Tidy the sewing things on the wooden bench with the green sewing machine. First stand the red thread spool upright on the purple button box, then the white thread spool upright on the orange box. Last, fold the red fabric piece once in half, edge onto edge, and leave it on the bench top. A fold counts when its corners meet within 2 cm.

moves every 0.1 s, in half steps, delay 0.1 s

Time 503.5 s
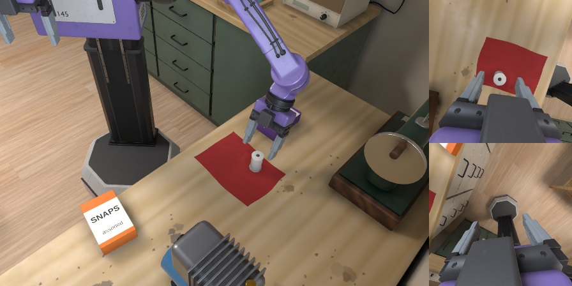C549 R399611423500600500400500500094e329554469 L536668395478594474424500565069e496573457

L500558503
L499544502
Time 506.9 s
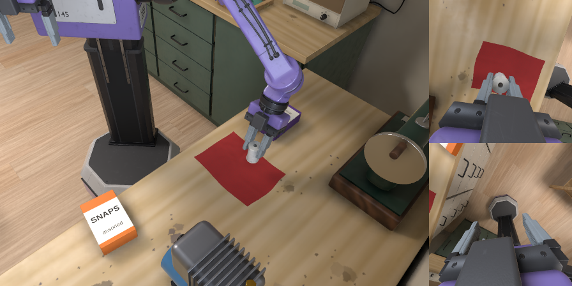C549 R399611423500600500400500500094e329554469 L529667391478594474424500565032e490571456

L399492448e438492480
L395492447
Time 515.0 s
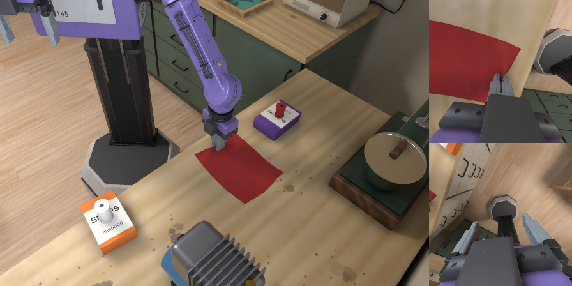C549 R399611423500600500400500500094e329554469 L510687414500600500431500573005e469570451

L519432482e490480515
L525432471e496486510
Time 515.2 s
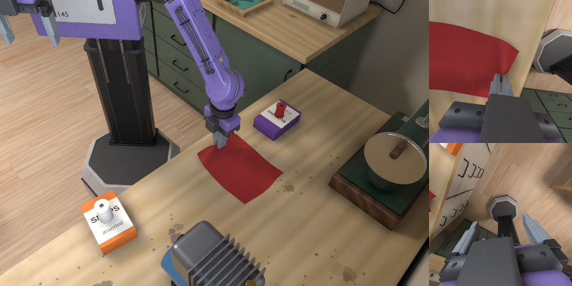C549 R399611423500600500400500500094e329554469 L512681412500600500431500573002e468567453

L535440464e510496504
L544454453e522510493
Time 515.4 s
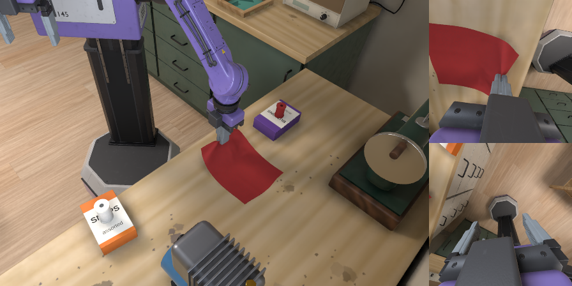C549 R399611423500600500400500500094e329554469 L514674409500600500431500573002e468566454

L552470447e533522487
L553486443e540534479
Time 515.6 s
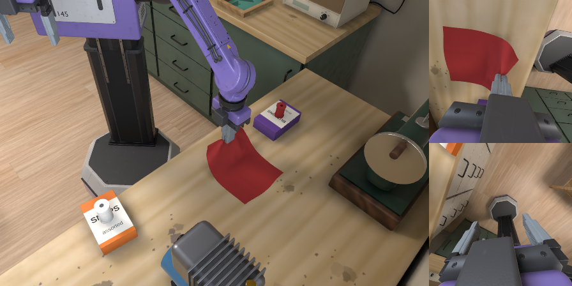C549 R399611423500600500400500500094e329554469 L519670405500600500432500573002e471568453

L555500444e545546476
L552516444e548556473
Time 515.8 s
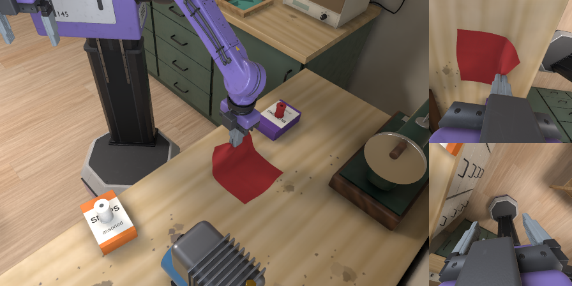C549 R399611423500600500400500500094e329554469 L522669401500600501431499573002e473569452

L551532449e548564473
L545544452e548570473
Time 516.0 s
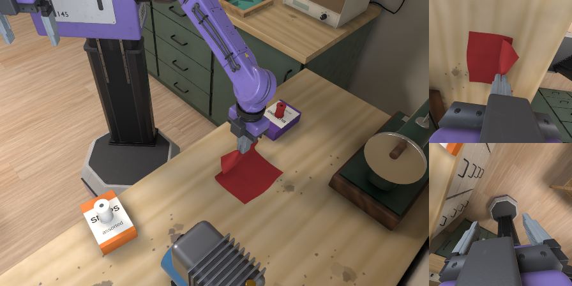C549 R399611423500600500400500500094e329554469 L529671394500600501431499573002e480578448

L541550456e543572479
L530548465e533564484
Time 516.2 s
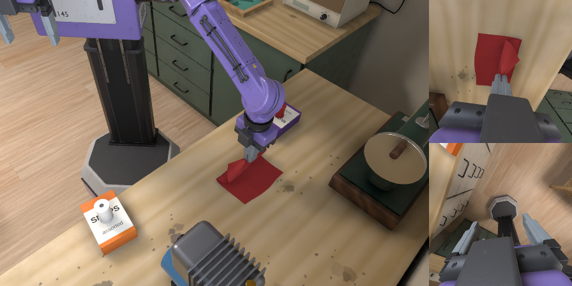C549 R399611423500600500400500500094e329554469 L533675390500600501431499573002e484585445

L521544476
L513538485
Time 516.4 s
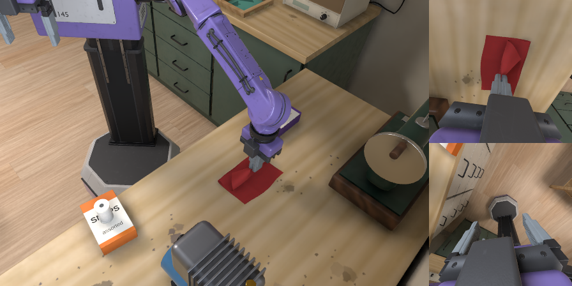C549 R399611423500600500400500500094e329554469 L535679387500600501431499573002e486588445

L509532489
L505522494
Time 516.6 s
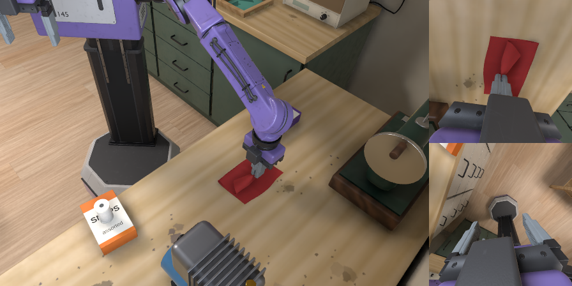C549 R399611423500600500400500500094e329554469 L537682386500600501431499573002e488592444

hold
L500502500
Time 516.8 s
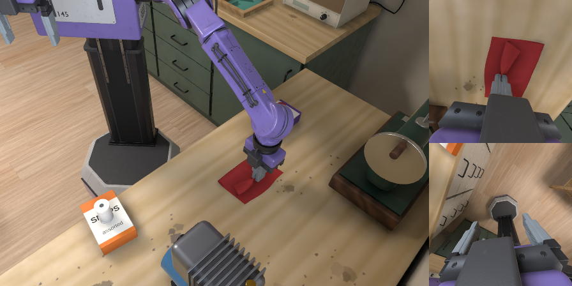C549 R399611423500600500400500500094e329554469 L537685385500600500431500573002e489595443

hold
hold
hold
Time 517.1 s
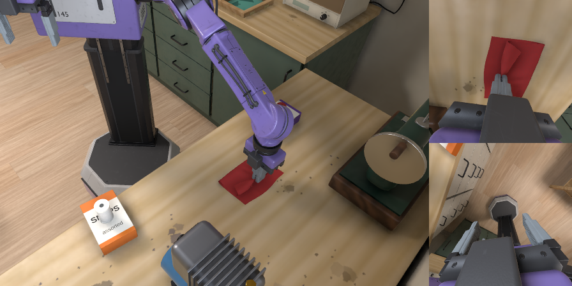C549 R399611423500600500400500500094e329554469 L537685385500600500431500573002e489595443

L504504495500500500516
L508506491500500500527
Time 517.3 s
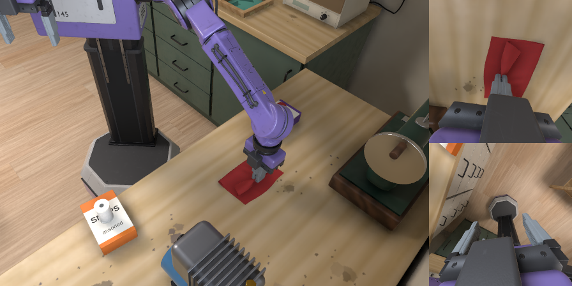C549 R399611423500600500400500500094e329554469 L537685384500600500432500573016e489595443

L512506486
L516504482500500500503
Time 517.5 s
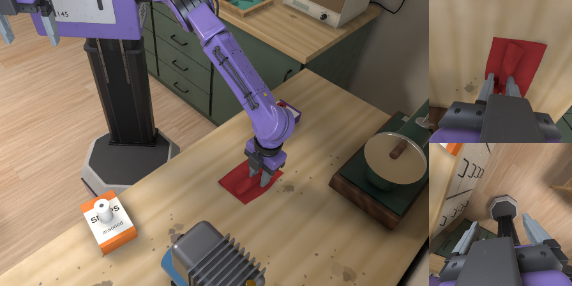C549 R399611423500600500400500500094e329554469 L539686383500600500431500573029e490597443

L519502479
L523500477
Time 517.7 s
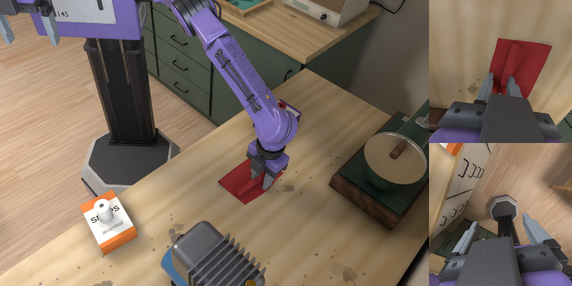C549 R399611423500600500400500500094e329554469 L540686381500600501432500573032e493601443

L522492474
L521484479
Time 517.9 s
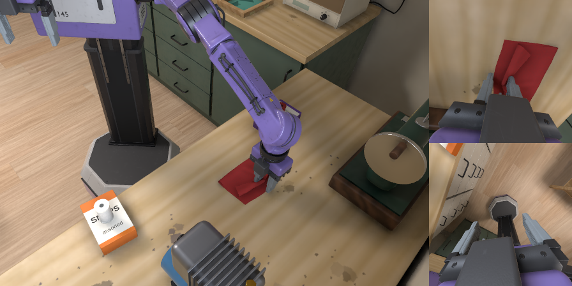C549 R399611423500600500400500500094e329554469 L542686379500600501432500573032e496607444

L515460486
L507440495499500502507
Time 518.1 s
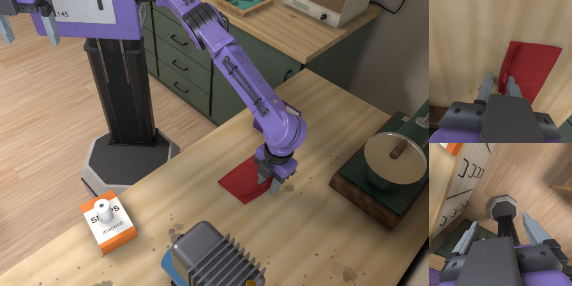C549 R399611423500600500400500500094e329554469 L544683378500600501432500573032e498610445

L494420510
L482414529500500500510
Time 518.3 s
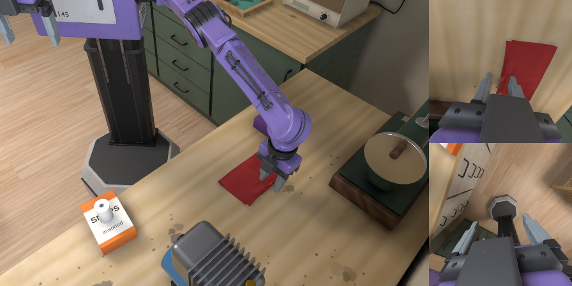C549 R399611423500600500400500500094e329554469 L544676378499600500432500573039e497604445

L473408546e444364512
L468408557501500498508
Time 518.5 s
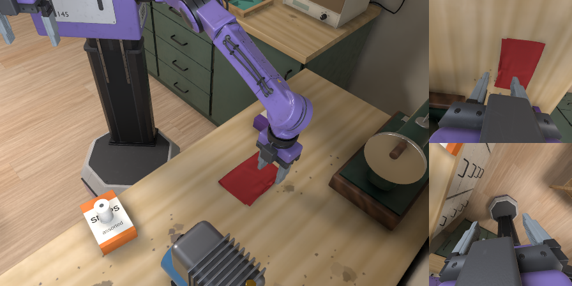C549 R399611423500600500400500500094e329554469 L542668381500600500432500573049e493591446

L471414557
L473426551500500500503
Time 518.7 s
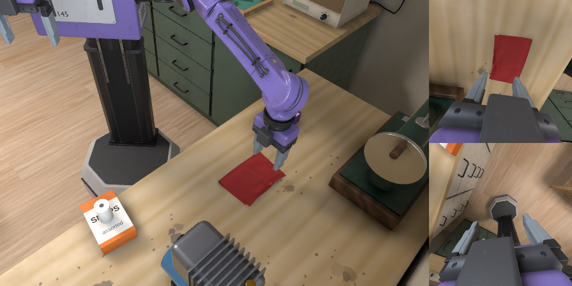C549 R399611423500600500400500500094e329554469 L539659387500600499431501573057e487580449

L481444539
L486462528
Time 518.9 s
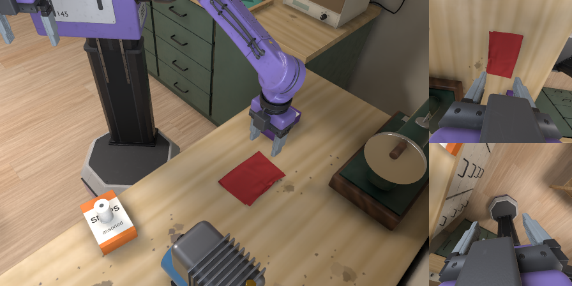C549 R399611423500600500400500500094e329554469 L537653391500600499431501573060e484573452

L492480515
hold
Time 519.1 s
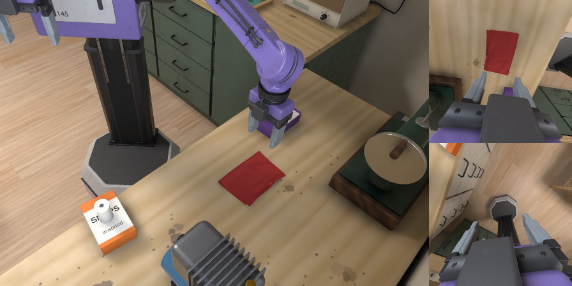C549 R399611423500600500400500500094e329554469 L536651392500600499431501573060e484571453

hold
hold
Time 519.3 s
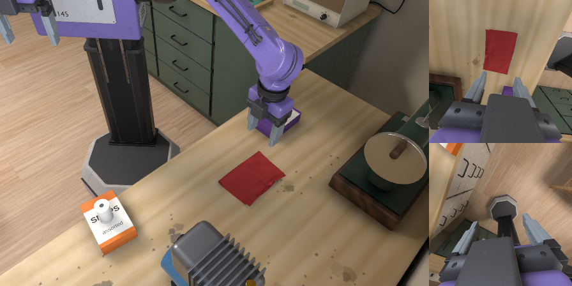C549 R399611423500600500400500500094e329554469 L536651393500600499431501573060e483570453

hold
hold
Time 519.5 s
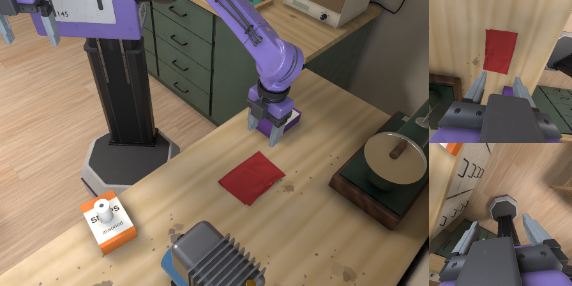C549 R399611423500600500400500500094e329554469 L536651393500600499431500573060e483571453

L499500502
hold
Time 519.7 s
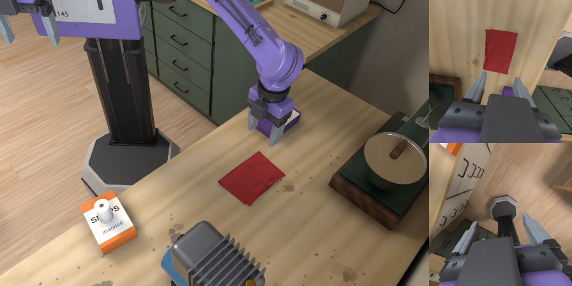C549 R399611423500600500400500500094e329554469 L536651393500600499431500573060e483571453

hold
hold
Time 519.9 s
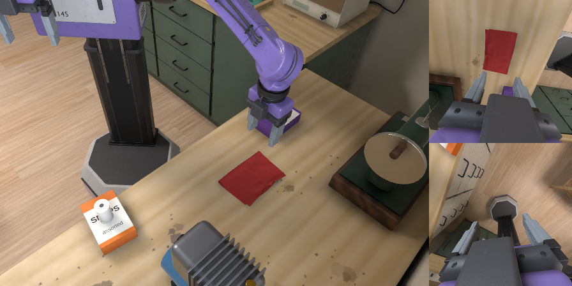C549 R399611423500600500400500500094e329554469 L536651393500600500431500573060e483570453

hold
hold
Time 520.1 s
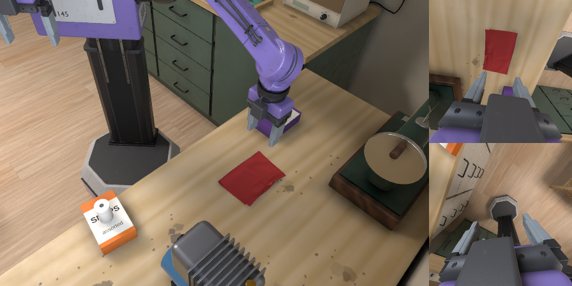C549 R399611423500600500400500500094e329554469 L536651393500600500431500573060e483570453

done
